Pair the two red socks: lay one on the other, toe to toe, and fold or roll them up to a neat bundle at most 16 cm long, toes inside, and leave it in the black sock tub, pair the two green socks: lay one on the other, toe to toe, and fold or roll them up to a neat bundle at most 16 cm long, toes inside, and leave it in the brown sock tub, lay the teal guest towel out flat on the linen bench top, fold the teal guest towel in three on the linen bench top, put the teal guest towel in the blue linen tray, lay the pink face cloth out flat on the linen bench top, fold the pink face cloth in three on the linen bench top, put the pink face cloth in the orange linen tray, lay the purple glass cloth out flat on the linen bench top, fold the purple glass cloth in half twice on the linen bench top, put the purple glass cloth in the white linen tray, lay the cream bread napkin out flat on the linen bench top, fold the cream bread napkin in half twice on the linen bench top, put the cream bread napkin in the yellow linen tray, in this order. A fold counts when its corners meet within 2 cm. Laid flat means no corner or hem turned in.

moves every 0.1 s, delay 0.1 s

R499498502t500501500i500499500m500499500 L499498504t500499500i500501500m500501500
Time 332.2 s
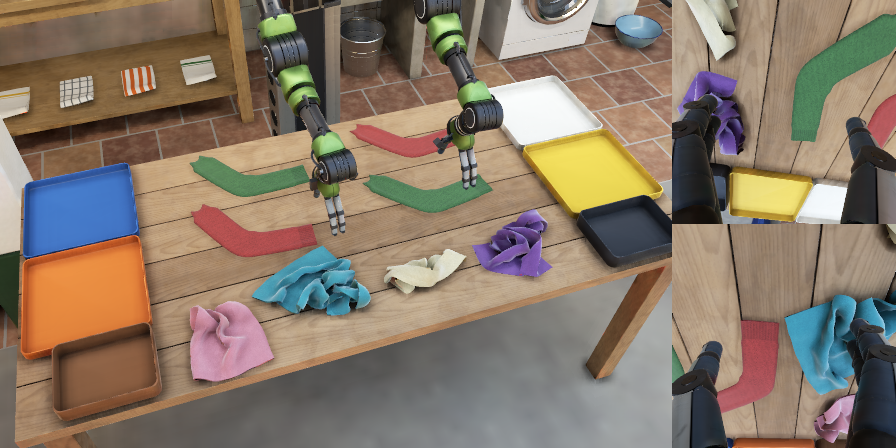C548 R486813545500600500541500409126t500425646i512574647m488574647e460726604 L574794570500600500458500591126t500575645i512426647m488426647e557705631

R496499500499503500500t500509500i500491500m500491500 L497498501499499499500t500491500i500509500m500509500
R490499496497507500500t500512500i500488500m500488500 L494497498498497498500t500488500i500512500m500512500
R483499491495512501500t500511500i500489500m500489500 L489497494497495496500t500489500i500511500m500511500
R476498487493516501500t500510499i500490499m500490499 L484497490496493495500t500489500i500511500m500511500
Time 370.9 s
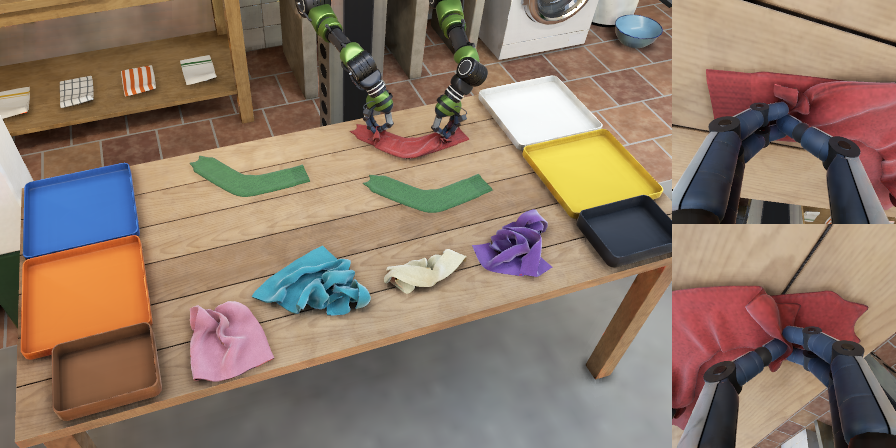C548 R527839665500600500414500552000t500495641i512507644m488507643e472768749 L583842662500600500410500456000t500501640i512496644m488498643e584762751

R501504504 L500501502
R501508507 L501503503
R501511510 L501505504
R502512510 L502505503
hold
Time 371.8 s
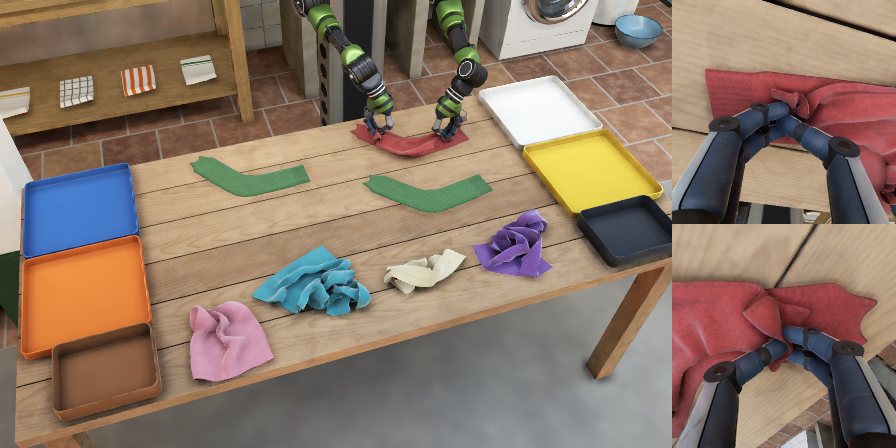C548 R528844668499600500414500552000t500495641i512507644m488507643e471768750 L583843662500600500410500456000t500501640i512496644m488498643e584762751

hold
hold
L500500501
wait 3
Rt500509497i500496500m500497501
Rt500495504i500516503m500516503
Rt500495504i500521505m500521505
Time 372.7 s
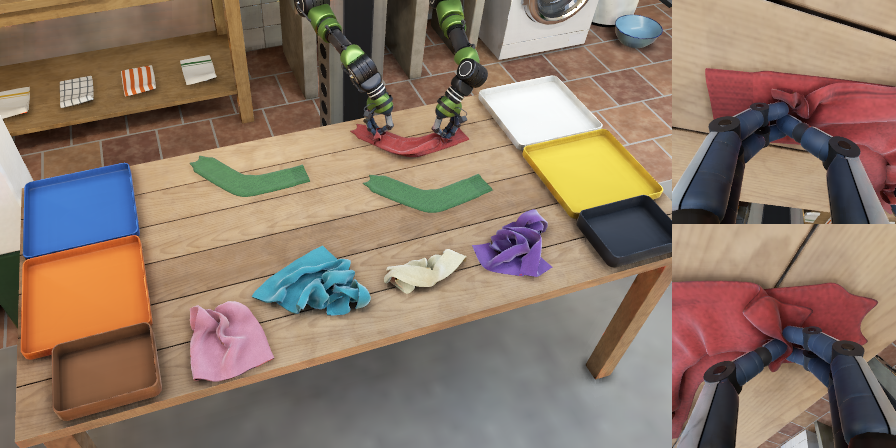C548 R528844668499600500414500552000t500494642i512507644m488507644e471768750 L583844663500600500410500456000t500501640i512496644m488498643e584762752

Ri500523505m500523505
Ri500524503m500524503
Ri500524502m500524502
Ri500524500m500524500
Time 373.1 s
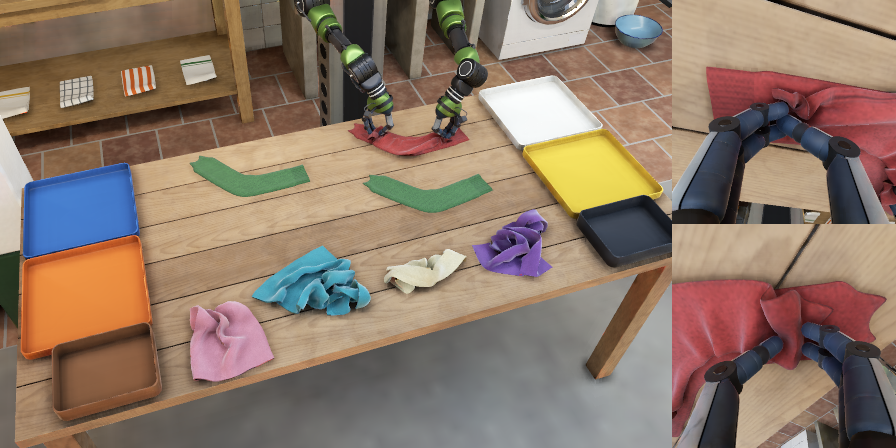C548 R528843668500600500414500552022t500490645i512529649m488529649e471768750 L583843663500600500410500456000t500501640i512496644m488498643e584762752

Ri500524498m500525498
Ri500522497m500522497
hold
Ri500509498
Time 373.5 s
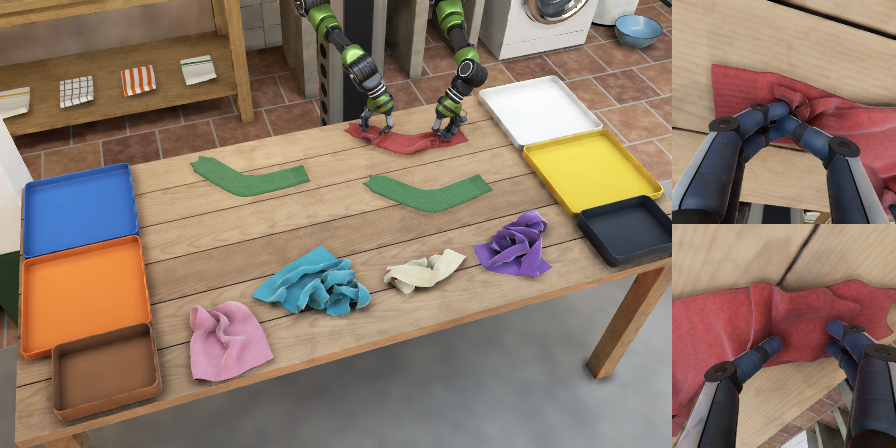C548 R528844668499600500414499552048t500490645i512555649m488555649e471768750 L583844663500600500410500456000t500501640i512496644m488498643e584762752

hold
hold
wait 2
Lt500501502i500497501m500494502
Lt500510506i500486502m500485503
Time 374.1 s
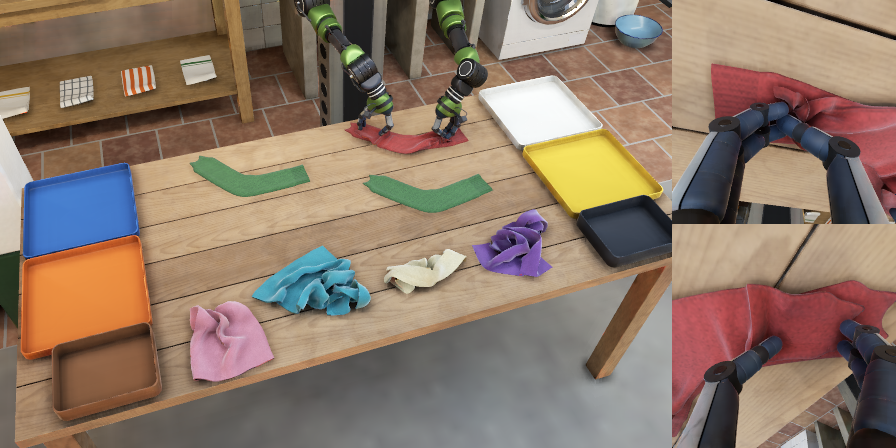C548 R528844668499600500414500552057t500490645i512564647m488563647e471768750 L583844663500600500410500456000t500501640i512496644m488498643e584762752

Lt500509505i500480505m500480505
Li500477506m500477506
Li500476504m500476504
Li500476502m500476503
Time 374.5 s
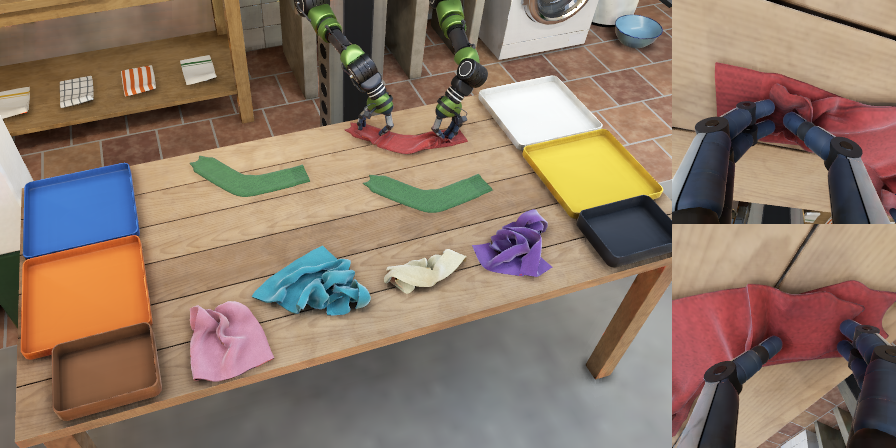C548 R528844668499600500414500552057t500490645i512564647m488563647e471768750 L583843663500600500410500456011t500508645i512479649m488481648e584762752

Li500476500m500476501
Li500477499m500475500
Li500479497m500477498
Li500483496m500479496
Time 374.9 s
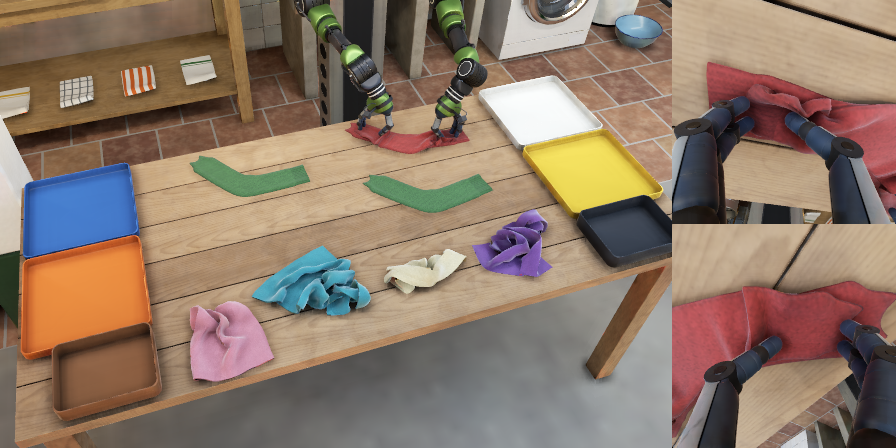C548 R528844668500600500414500552057t500490645i512564647m488563647e471768750 L583843663500600500410500456038t500510645i512453650m488457650e584762751

hold
hold
hold
Li500499500
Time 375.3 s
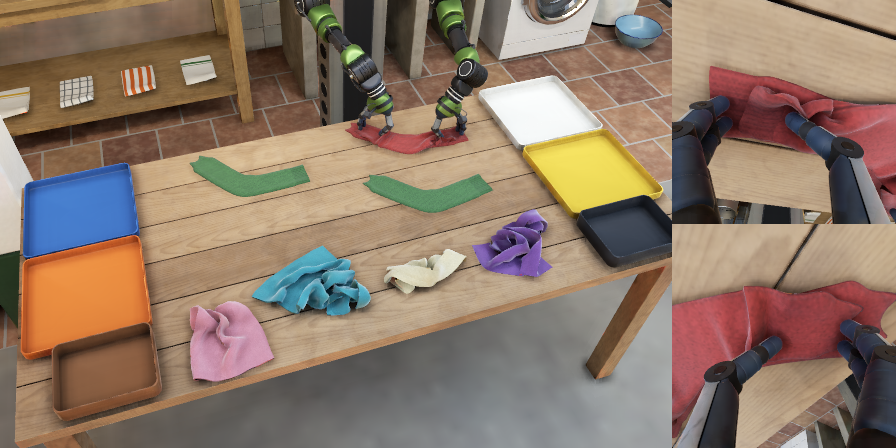C548 R528844668499600500414500552057t500490645i512564647m488563647e471768750 L583844663500600500410500456056t500510645i512437647m488437647e584762752

hold
R500497501 L500498501
R500492501 L500495501
R500486501 L499489501
R501479501 L499482500
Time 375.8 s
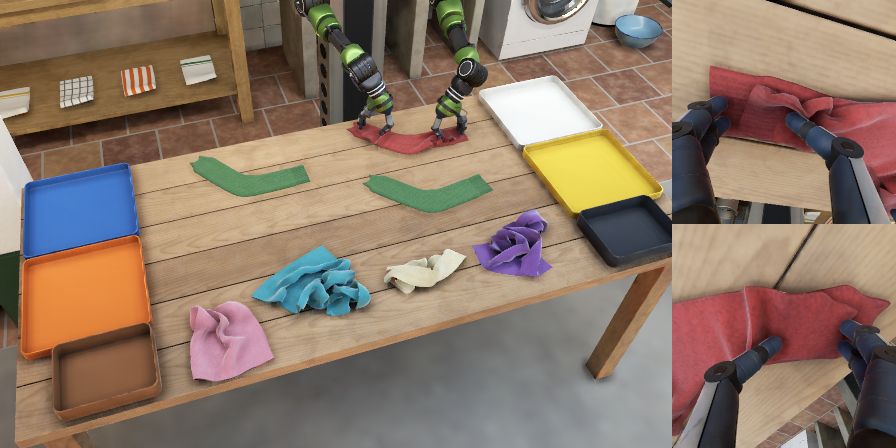C548 R528843668499600500414500552057t500489646i512564647m488564647e471768750 L583843663500600500410500456057t500510645i512436647m488436647e584762752

R504476499 L498476500
R508476496 L497473500
R511480494 L497475500
R512485493 L497479500
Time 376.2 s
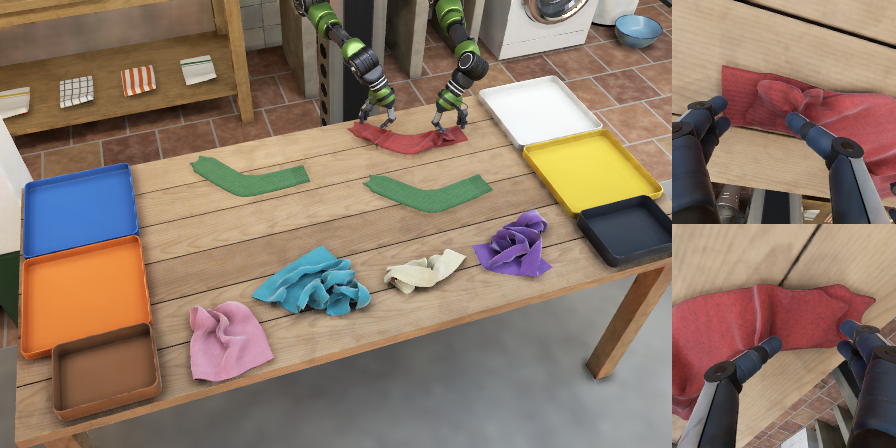C548 R529836667500600500414500552057t500489646i512564647m488564647e471767751 L583836662500600500410500456057t500510645i512436647m488436647e584763754

R509491495 L498486500
hold
L499496501
hold
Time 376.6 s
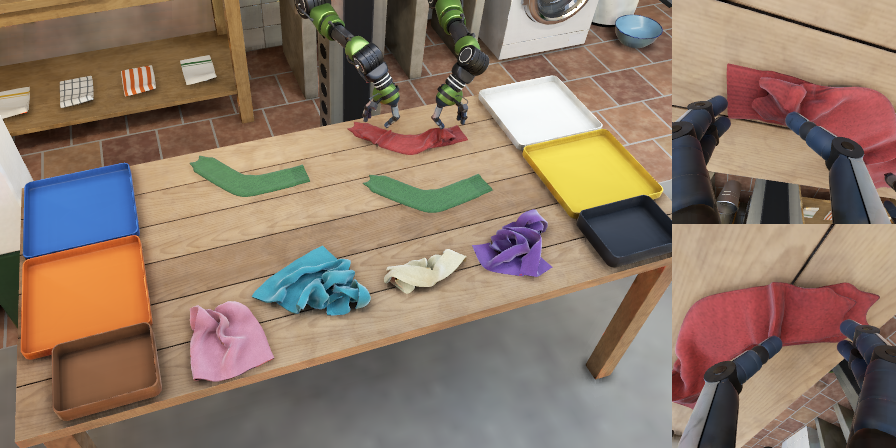C548 R532833666499600500414500552057t500489646i512564647m488564647e472768748 L582831662500600500410500456057t500510645i512436647m488436647e583763754

hold
hold
hold
Lt500518500i500514501m500515501
